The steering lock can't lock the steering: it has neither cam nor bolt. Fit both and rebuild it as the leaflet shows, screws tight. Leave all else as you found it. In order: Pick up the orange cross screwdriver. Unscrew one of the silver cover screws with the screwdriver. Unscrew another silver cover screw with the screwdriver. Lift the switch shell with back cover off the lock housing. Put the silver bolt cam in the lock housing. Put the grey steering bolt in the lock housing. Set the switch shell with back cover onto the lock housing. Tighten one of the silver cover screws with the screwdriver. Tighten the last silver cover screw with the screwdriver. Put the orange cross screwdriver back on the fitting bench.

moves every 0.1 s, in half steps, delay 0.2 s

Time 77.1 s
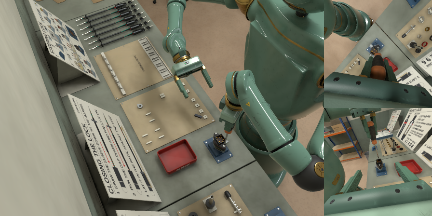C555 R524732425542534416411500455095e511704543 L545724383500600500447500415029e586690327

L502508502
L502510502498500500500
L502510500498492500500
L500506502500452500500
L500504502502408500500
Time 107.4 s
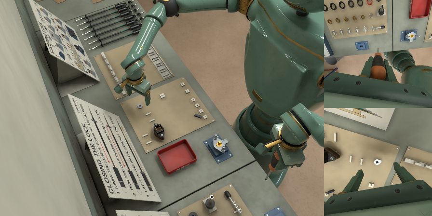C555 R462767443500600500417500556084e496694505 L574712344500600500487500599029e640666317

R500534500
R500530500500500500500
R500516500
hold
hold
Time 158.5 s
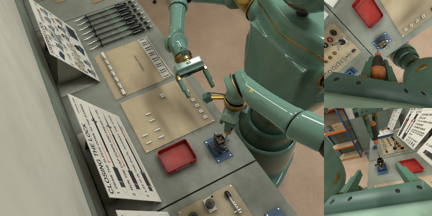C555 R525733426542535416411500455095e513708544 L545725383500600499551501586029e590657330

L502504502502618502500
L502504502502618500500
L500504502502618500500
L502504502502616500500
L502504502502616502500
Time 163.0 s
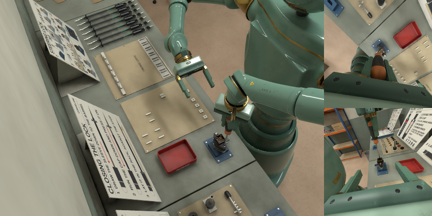C555 R525733426542535416411500455095e513708544 L545725383500600500411500545029e593640339

L500506500500612500500
L500504500502616500500
L500504502502618500500
L500504502500618500500
L500504502500618500500
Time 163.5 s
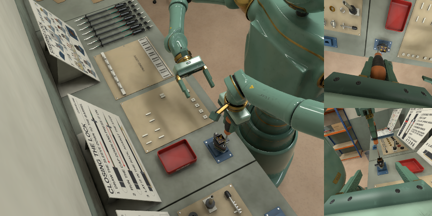C555 R525733426542535416411500455095e513708544 L545725383500600500468500595029e592649333

L500504502502618500500
L500504500502618500500
L502504502502618500500
L502504502502618502500
L502504502502618502500
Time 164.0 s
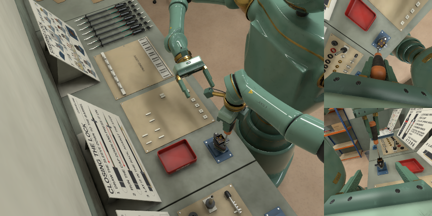C555 R525733426542535416411500455095e513708544 L545725383500600499570500572029e590660329

L502504502502618500500
L500504502502616500500
L502504502502616500500
L502504502502618502500e496554494
L502504502502618502500
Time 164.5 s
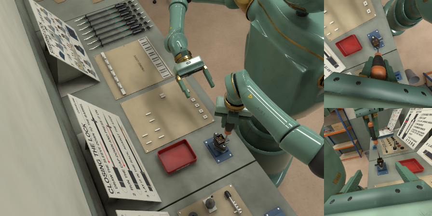C555 R525733426542535416411500455095e513708544 L545726383500600499596499472029e588671327

L502504502502618500500
L502504502502618500500
L502504502502618500500
L502504502502618500500e494556504
L502502502502610500500
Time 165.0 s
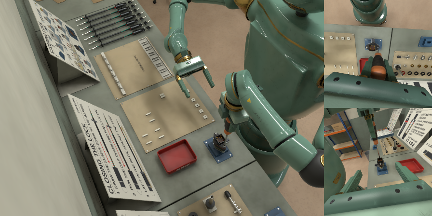C555 R525733426542535416411500455095e513708544 L545726383500600499519499402029e587682326

L502494502502570500500
L500486502502518500500
L500488502502456500500
L500494500502408500500
L500498500500388500500
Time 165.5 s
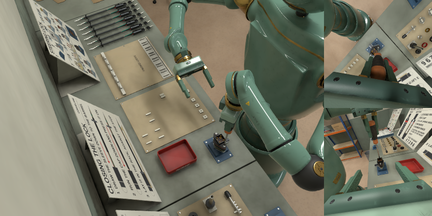C555 R525733426542535416411500455095e513708544 L545725383500600499450499414029e585689327

L500498500500386500500
L500498502500386500500e506460500
L502498502500384500500
L500500500500384500500
L500498500500384500500
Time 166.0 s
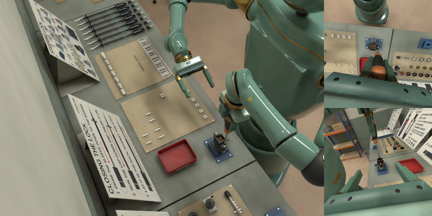C555 R525733426543535416411500455095e513708544 L545724384500600500544500410029e587678326

L500498500500384500500
L500498500500384500500
L500498498500386500500
L500498498502386500500
L500498500502384500500
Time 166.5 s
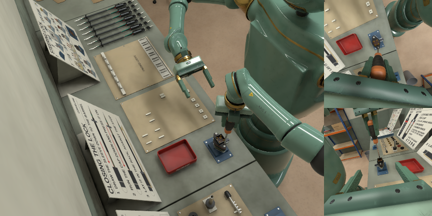C555 R525733426543535416411500455095e513708544 L545724384500600499600500498029e589667327

L502498500500384498500
L502498498500384498500
L502498498500384500500
L502498500500384500500
L502498500500386500500
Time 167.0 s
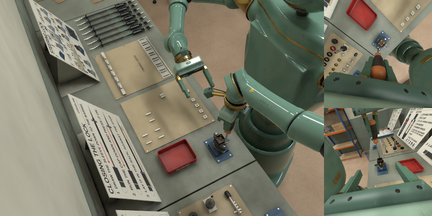C555 R525733426543535416411500455095e513708544 L545724383500600500549500587029e591655330

L500498500500386500500
L502498498500384500500
L502498498500384500500
L502498500500392500500e504468524
L502498500500432500500
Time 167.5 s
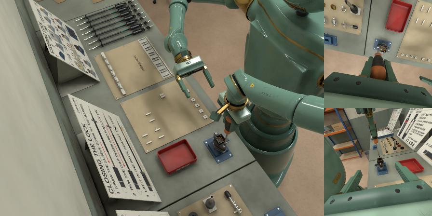C555 R525733426543535416411500455095e513708544 L545724383500600500445500584029e593643336

hold
hold
hold
L500502502498500500500
L500506502
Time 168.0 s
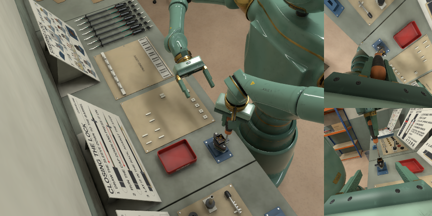C555 R525733426543535416411500455095e513708544 L545724383500600500411500545029e594639339

L500508502
L500510502500508500500
L500508500500548500500
L500506500500590500500
L500504500500610500500
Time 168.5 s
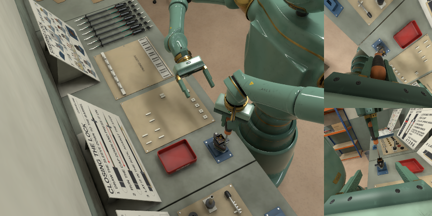C555 R525733426542535416411500455095e513708544 L545725383500600500412500547029e593640340

L500504500502616500500
L500504500502616500500
L500504502500616500500
L500504502500616500500
L500504502502616500500
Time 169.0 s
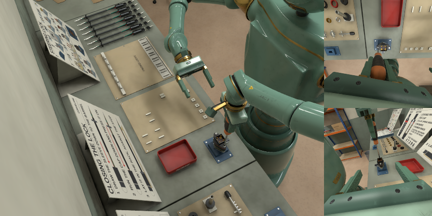C555 R525733426542535416411500455095e513708544 L545726383500600499488501599029e591650333

L500504502502616500500
L500504502502616502500
L500504502502616502500
L500504502502616502500
L500504502502614500500
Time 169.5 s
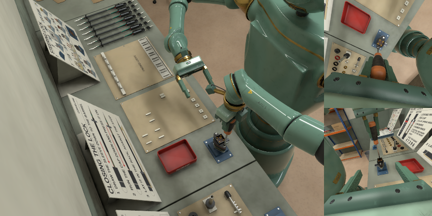C555 R525733426542535416411500455095e513708544 L545726383500600499582500558029e589661329

L502504502502614500500
L502502502504616502500
L502502502504616502500e497556492
L502502502502616500500
L502502502502616500500
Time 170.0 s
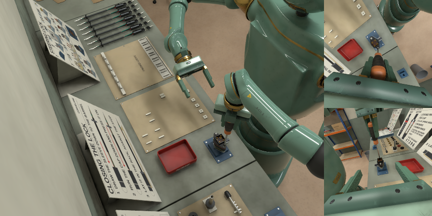C555 R525733426542535416411500455095e513708544 L545726384500600498590499456029e588672327

L502502502502614500500
L502502502504614500500
L502502502504616500500
L502502502504612500500e496554504
L502502502502594500500
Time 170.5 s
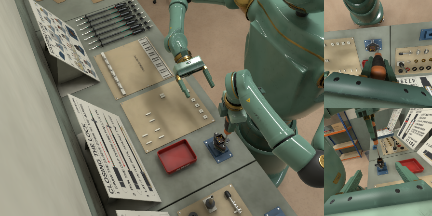C555 R525733426542535416411500455095e513708544 L545726383500600498505498400029e586683327

L502502502502576500500
L502502502504568500500
L502502502504566500500e502516502
L500502502502566500500e502506500
L502502502502562500500e502504500
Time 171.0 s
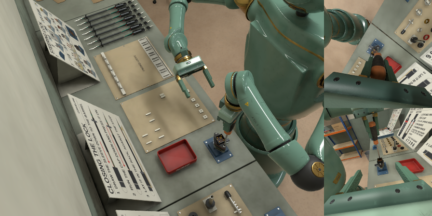C555 R525733426542535416411500455095e513708544 L545726383500600498431499427029e585692328

L502502502502540500500
hold
hold
L500502502502494500500
L500500502502486498500
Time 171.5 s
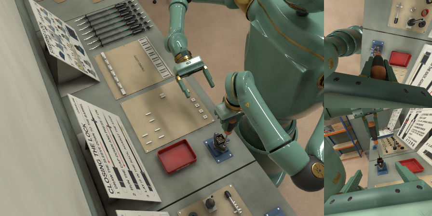C555 R525733426543535416411500455095e513708544 L545726383499600499409499459029e585692328

L502492502502488500500
L502482504502486500500
L502470502502450500500
L500468502500408500500
L498478502500388500500
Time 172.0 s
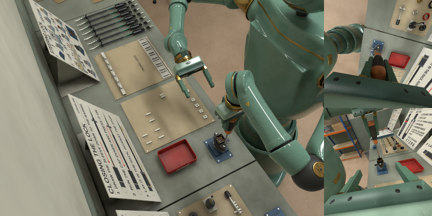C555 R525733426542535416411500455095e513708544 L545724383500600499413500451029e585690327

L498490504500384500500
L497496508500384500500
L493498513500384500500
L491498517500384500500
L492498521500384500500
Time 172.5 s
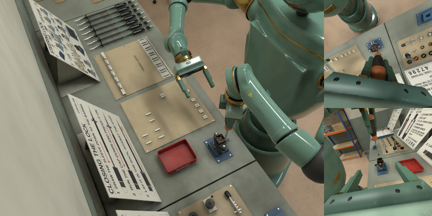C555 R525733426542535416411500455095e513708544 L545720385500600500493500400029e587675327

L490500521500384500500
L490498521500384500500
L490498521500384500500
L490498523500384500500
L490498521500384500500
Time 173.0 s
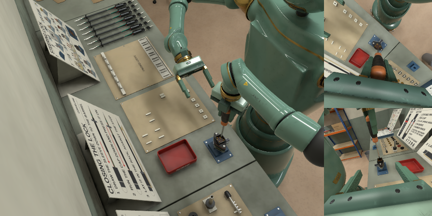C555 R525733426543535416411500455095e513708544 L542720390500600500586500449029e584661332

L490498519500382500500
L491500517500382500500
L493500513500384500500
L497498508500384500500
L498498504500384500500
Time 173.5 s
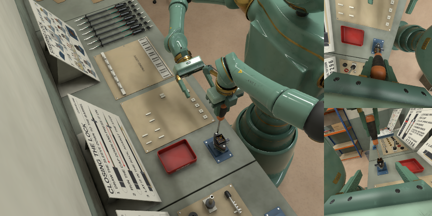C555 R525733426543535416411500455095e513708544 L539720395500600499585500553029e582648341

L500504500500384500500
L502510500500392500500
L502508500500432500500e501482518
Le500498502
hold
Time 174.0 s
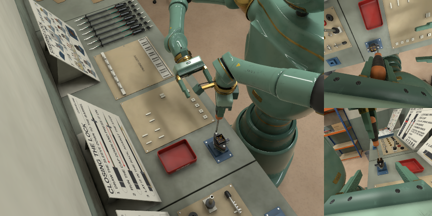C555 R525733426543535416411500455095e513708544 L538721396500600500494500600029e584636350

L502498500500500500500
hold
hold
L502504500
L504508502500500502500
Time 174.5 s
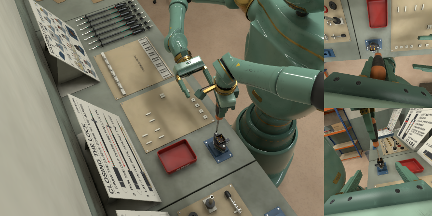C555 R525733426543535416411500455095e513708544 L538722396500600500483500599029e584636351

L504508502
L502506502
L500508500
L500510500500508500500
L502508502500548500500
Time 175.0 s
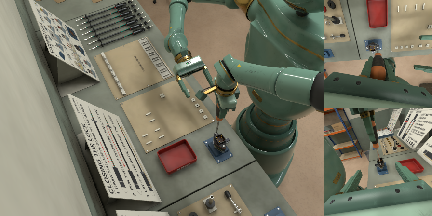C555 R525733426542535416411500455095e513708544 L539724397499600500483500599029e584636351

L502504502498590500500
L502504500500610500500
L500504500500616500500
L500502500500616500500
L500502502500614500500
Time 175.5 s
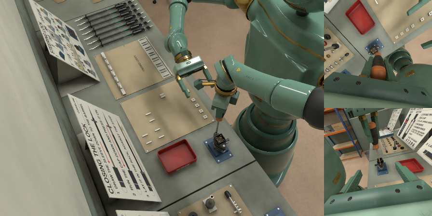C555 R525733426542535416411500455095e513708544 L539725397499600500547501588029e582644345

L500502502500616500500
L502502500500616500500
L502502500500614500500
L502502502500616500500
L500502502500616500500
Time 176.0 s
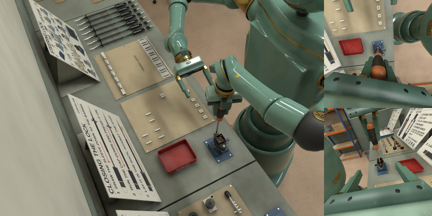C555 R525733426542535416411500455095e513708544 L539725396500600499600500501029e579657339

L500502500500614500500
L502502500500616500500
L502502500502616500500
L500502500502616500500
L500502502500614500500
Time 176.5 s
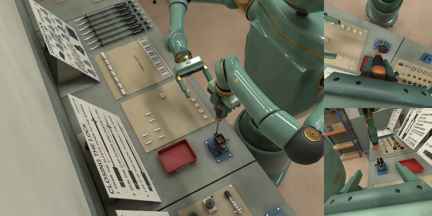C555 R525733426542535416411500455095e513708544 L539725396500600499548499412029e577669336

L500502502500614500500
L500500502500608500500
L500492500502568500500
L502484500502518502500
L502486502502456502500
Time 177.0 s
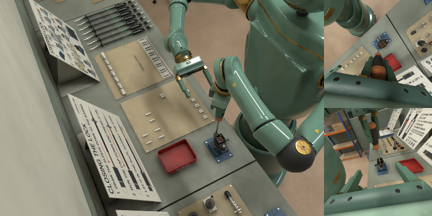C555 R525733426542535416411500455095e513708544 L539725396500600499452499412029e575681336

L502494502500408500500
L500498500500388498500
L500498498500386500500
L500498500500386500500
L502498500500384500500
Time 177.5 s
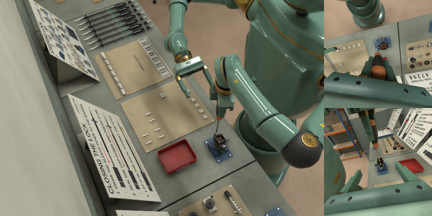C555 R525733426543535416411500455095e513708544 L539723397500600499513499401029e576674336

L500498500500384500500
L500498500500384500500
L502500500500384500500
L502498500500386500500
L500498500500386500500
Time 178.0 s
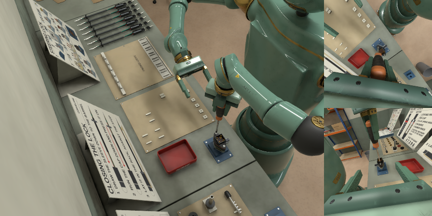C555 R525733426543535416411500455095e513708544 L539723397500600499594500466029e578660338

L500498500500384500500
L502498500500384500500
L502498500500386500500
L502498500500384500500
L500498498500384500500
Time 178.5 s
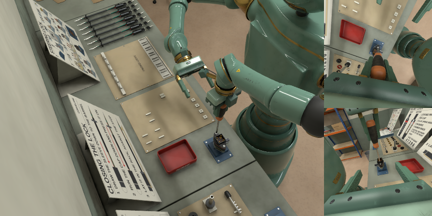C555 R525733426543535416411500455095e513708544 L539723397500600499574501567029e581648343

L500498498500384500500
L500498500500384502500e508468527
L502498500500384502500e505484514
L502500500500386500500e502496502
L502498500500386500500e500500500
